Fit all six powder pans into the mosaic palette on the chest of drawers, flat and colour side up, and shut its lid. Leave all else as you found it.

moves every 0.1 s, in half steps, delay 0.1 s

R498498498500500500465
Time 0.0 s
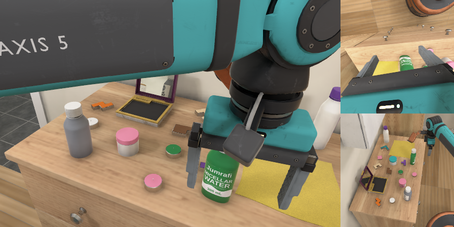C532 R524566305500600500403500525110

R501490504500504500500
R506480511500510500500
R517470527500526502500
R531466549500546502500
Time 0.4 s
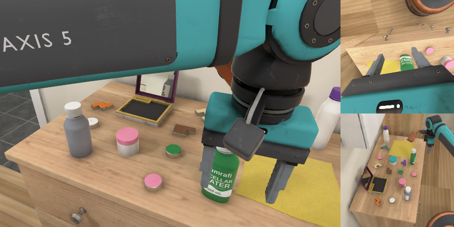C532 R526563307499600500405499532075

R548468575501568504500
R562472596503588504500
R571486609503600504500
R576500614503608504500
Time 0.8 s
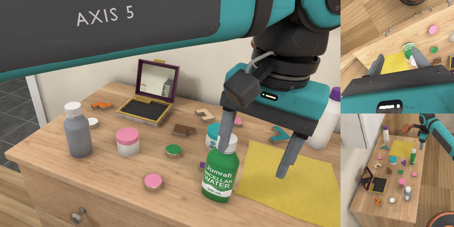C532 R535560321497600501428497570075

R576518616502610502500
R578534616502612502500
R578546614500612500500
R577556612500612500500
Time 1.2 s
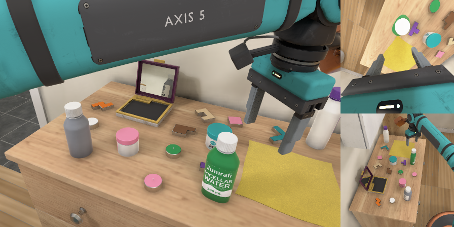C532 R546564337497600503473496596075

R577564610500612500500
R577570608500612498500
R574572606500614498500
R575570608500612498500
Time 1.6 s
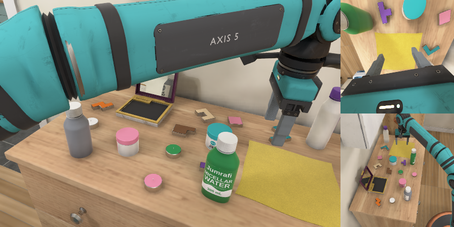C532 R558574354500600503531497595075

R575564608498612500500
R577556610498610500500
R574544606496604501500
R567532598496592503500
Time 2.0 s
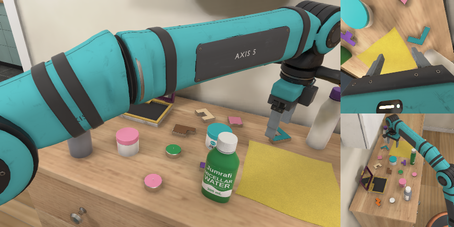C532 R570584371501600502579498561075

R550528576496572503500
R534532551498548502500
R515528528
hold
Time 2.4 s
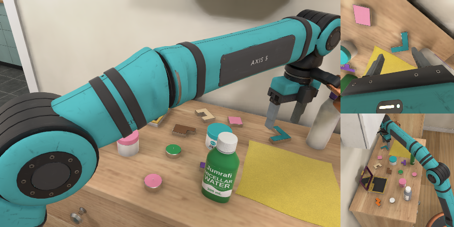C532 R576589381500600500594500533075

R501506504500504500500
hold
hold
hold
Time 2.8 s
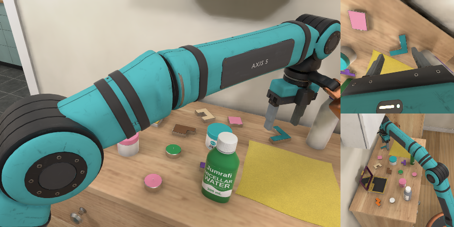C532 R577590382500600500595500532075

hold
hold
R496496499
R495494497
hold
R495494497
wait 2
R498508498
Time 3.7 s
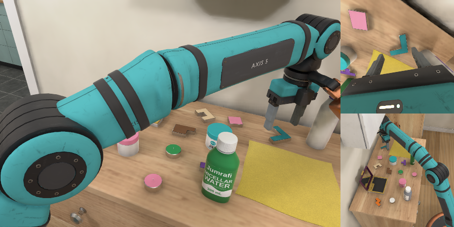C532 R576590381500600500595500532075

R500520498
R502534498
R502538498
R502538498
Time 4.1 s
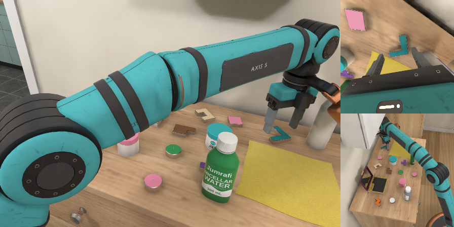C532 R577595381500600500595500532075

R500530498
R497520496
hold
hold
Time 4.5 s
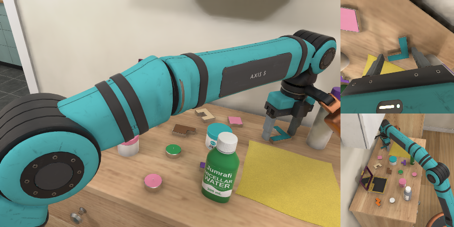C532 R577599381500600500595500532075

hold
hold
R498496500500500500478
hold
hold
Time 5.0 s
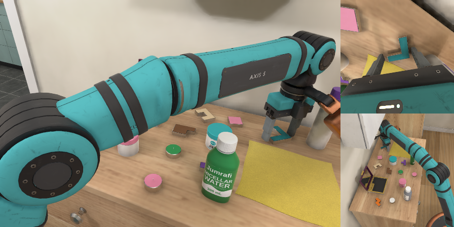C532 R577599381500600500595500532059

hold
R498490498
R498476498
R498462498
R498454498
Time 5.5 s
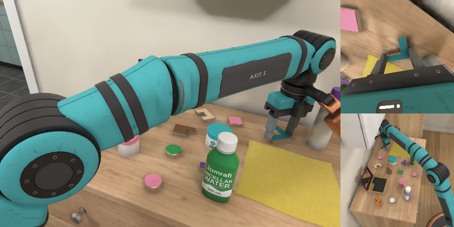C532 R577598381500600500595500532059

R498460498
R498472498
hold
hold
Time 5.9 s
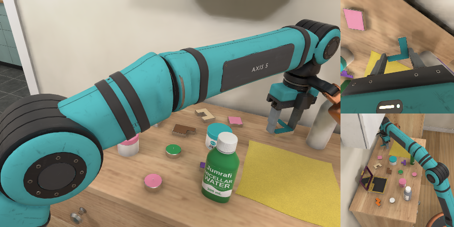C532 R577592381500600500595500532059

hold
hold
R489486498500492498500
R481476495500482498500
R460468495499460494500
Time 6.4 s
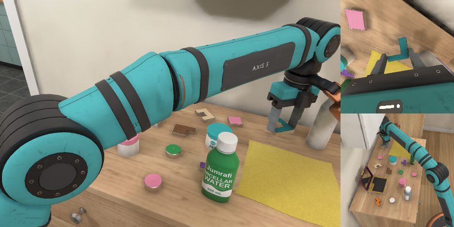C532 R576591381500600500594500535059

R444466492497438492500
R423468492496416491500
R413472491498402488500
R405474493500394488500
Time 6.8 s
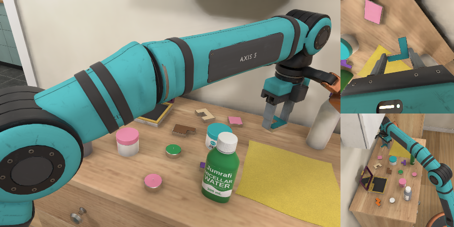C532 R569587380504600499579498562059

R402476496502390487500
R402478499502388489500
R401478504503388491500
R402480510503388493500
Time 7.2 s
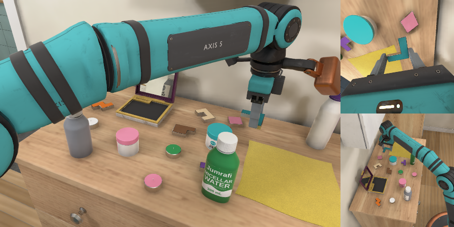C532 R552584380509599504524494597059

R401480514503388495500
R403482516502388498500
R402486520502388500500
R403492524500386500500
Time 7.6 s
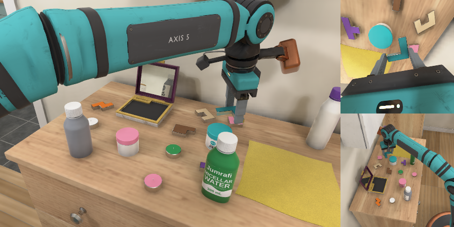C532 R540582382508599509472494596059

R403496526498386502500
R403500528496388503500
R404502530496388503500
R404504532496388501500
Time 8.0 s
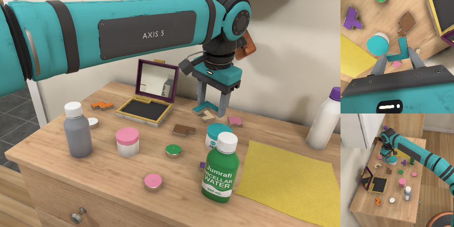C532 R523582386501599510418495557059

R404504534496388501500
R404504534494388499500
R404504534494388499500
R407506535493388497500
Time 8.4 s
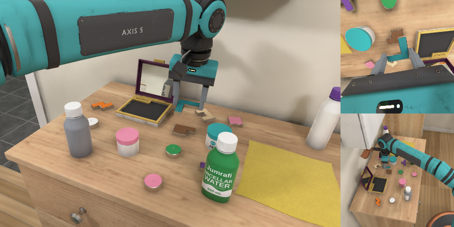C532 R509583391497600506400497501059

R407508535495388497500
R407510535495388497500
R409512535495388497500
R411514535497390494500
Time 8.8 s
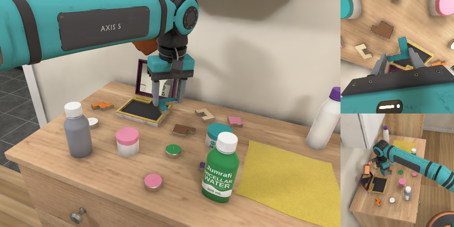C532 R497584396497600502413498451059

R415518534497396494500
R426522530499410496500
R441528523499430496500
R462532515500454498500
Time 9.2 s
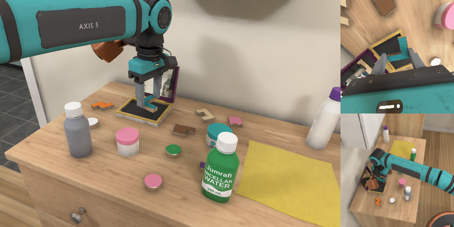C532 R484588402500600500454499411059

R477532506
R490524502
hold
R498504498
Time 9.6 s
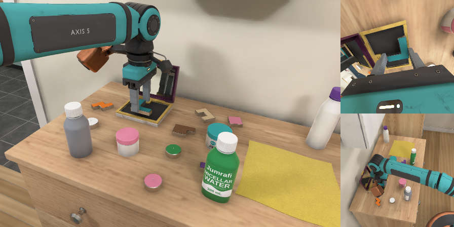C532 R481592403500600499463500407059

hold
hold
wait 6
R500498500502500500500
R502500502
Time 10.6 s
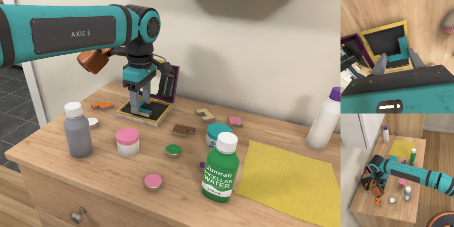C532 R481593403500600500464500407059

R502504500
R502508500
R500510498
R498510498
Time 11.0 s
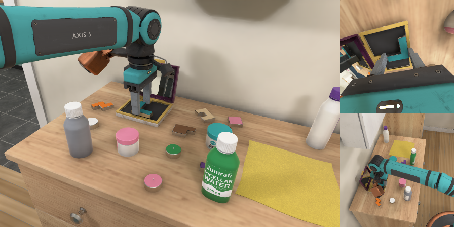C532 R482595403500600500464500407059

R498506498
hold
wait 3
R498498500500500500514
R498498500500500500506
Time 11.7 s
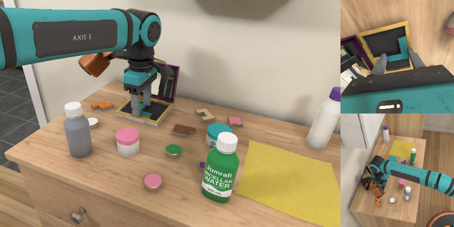C532 R482595403500600500464500407059

hold
R498498498
R498490498
R500474498
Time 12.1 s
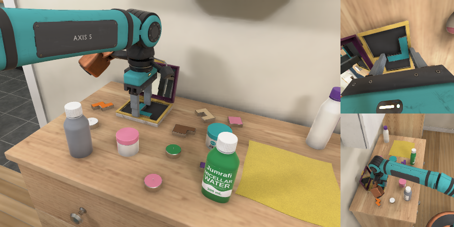C532 R482595403500600500464500407065

R518462497502498498500
R550456493500494498500
R588460490499488496500
R624466488497482496500
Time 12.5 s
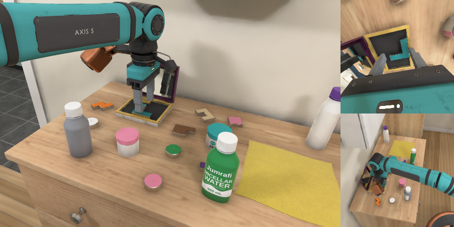C532 R488590402501600500466500406065

R644474486499480494500
R654478484497478492500
R658482484499478492500
R658484484498478490500
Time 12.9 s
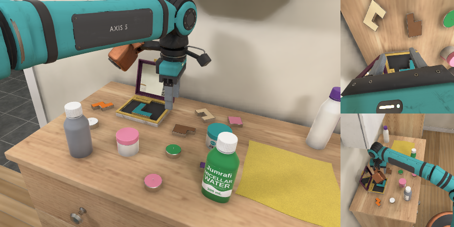C532 R510586401503600500477500403065

R658486486499478492500
R656490484498480490500
R650496485499480492500
R644504486499480492500
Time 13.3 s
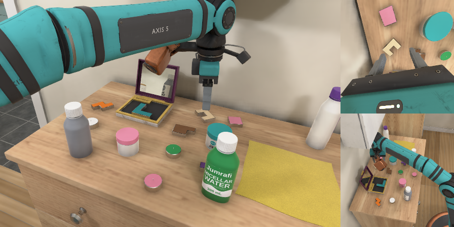C532 R537585399507600500489501401065

R620516488499484492500
R584528491499488494500
R546530494
hold
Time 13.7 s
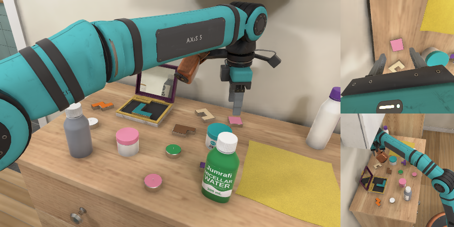C532 R550589398509600500495500400065

hold
hold
hold
hold
R498510498500500498490
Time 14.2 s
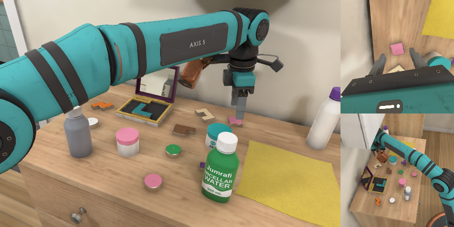C532 R551590398510599500496500400065

R500522498
R499534496
R501538496
R499536496
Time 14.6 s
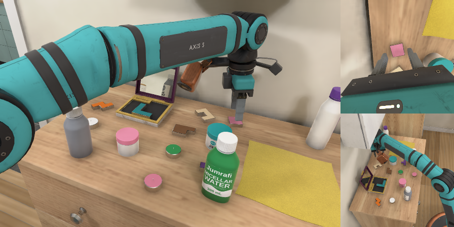C532 R551595398511599500496500400055

R500530498
hold
R498508498
hold
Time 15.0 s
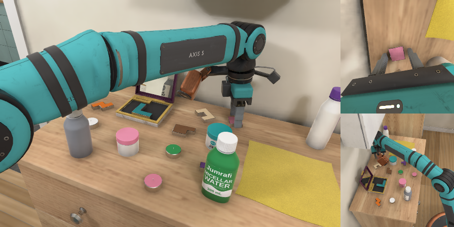C532 R551599398511599500496500400055

R498498498
hold
hold
R498498498500502500478
hold
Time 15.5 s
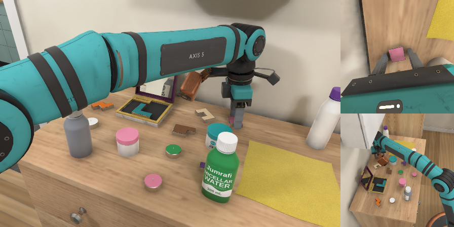C532 R551599398511599500496500400049

hold
R498496498
R498488498
R498474498
R498462498
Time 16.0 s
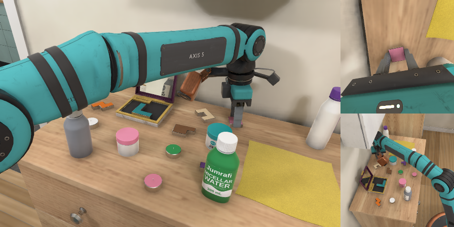C532 R551599398511599499495500400039

R498454498
R498460498
hold
hold
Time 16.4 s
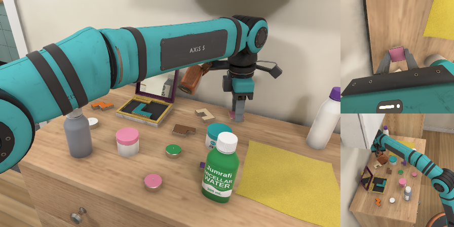C532 R551592398511599499495500400039

hold
hold
R482484501
R462474503500504500500
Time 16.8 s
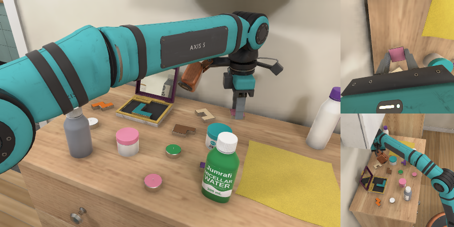C532 R551592398511599499495500400039

R420468506500508500500
R380470510500514500500
R350476511500516500500
R331478512500520500500
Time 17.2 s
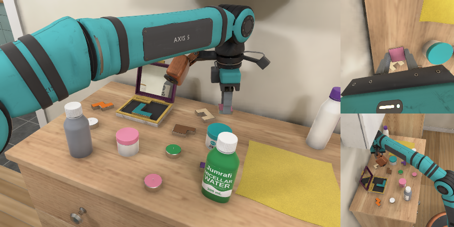C532 R534587399511599498488500401039

R324484514500520500500
R320488514500520500500
R320490514500520502500
R320490514500520502500
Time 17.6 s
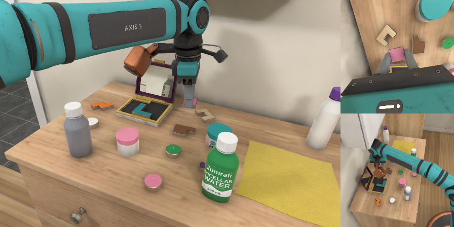C532 R507586401511599497477500403039

R320494514500520502500
R322498514500520502500
R340506513502518500500
R366514510502516502500
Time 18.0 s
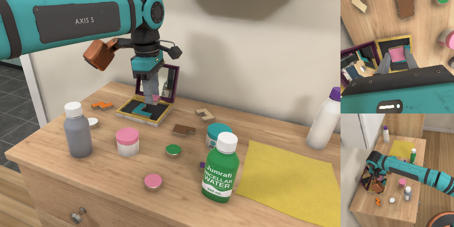C532 R481586403511599496467500406039

R410524506
R448532503500506502500
R478526502
hold
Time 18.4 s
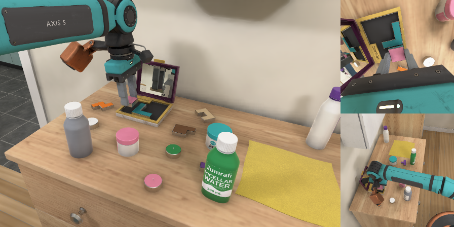C532 R472591404510599496464500407039

hold
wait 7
R500498498
R499500496
R499506496
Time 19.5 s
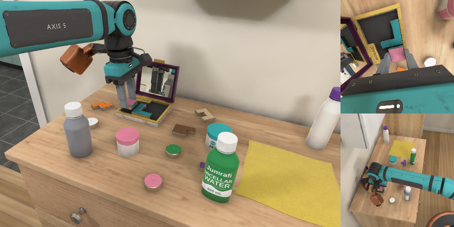C532 R472591404510599496464500407039

R499510496
R498514498
R498514498
R498514498
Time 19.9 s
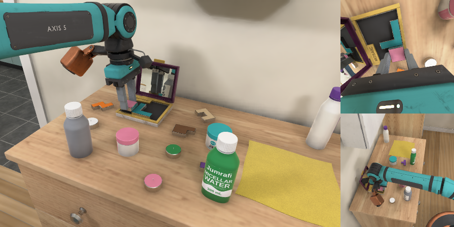C532 R472593404510599496464500407039

R498514498
hold
hold
hold
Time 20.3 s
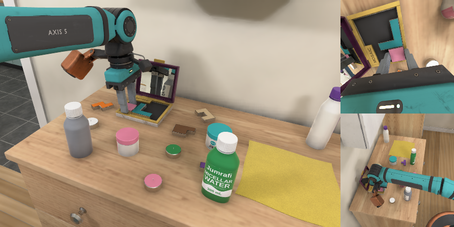C532 R472595404510599496464500407039

hold
R500498498502500500515
R500498498502500500506
R500496498
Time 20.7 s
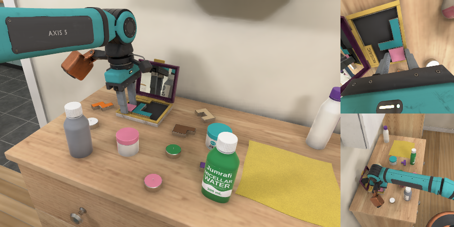C532 R472596404510599496464500407054

R498484498500500500500
R496468501500504500500
R481456506500514502500
R463452511503530506500
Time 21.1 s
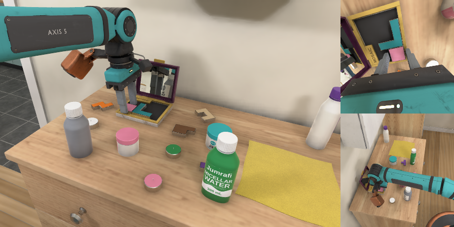C532 R472593404510599496463500407045

R438456519506550509500
R418464527508568511500
R412476530510574512500
R418490529510570510500
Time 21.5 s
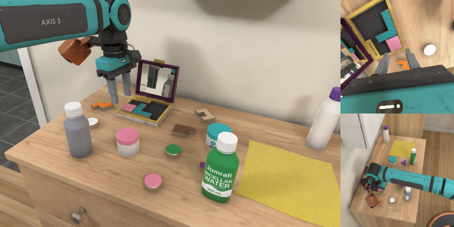C532 R462587408504600497436501423045

R439510521508550509500
R462526513505530505500
R481526506
hold
